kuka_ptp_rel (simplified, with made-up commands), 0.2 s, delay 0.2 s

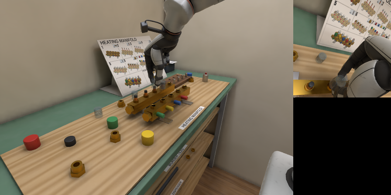R joints -6 -2 110 -40 49 32, 619 13 118, 0 0 -100, 92 -40 0, 10, tips 21 45 176, 22 87 178, 10 63 89, -14 60 80, -31 60 72. Torso joints 325. Base. Camera 209 499 321, 63 -66 -41, -73 -68 -2

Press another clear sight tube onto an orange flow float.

PTP_REL {A1 0.05, A2 0.14, A3 0.61, A4 -0.13, A5 -0.82, A6 0.70}
GRIP(0.0)
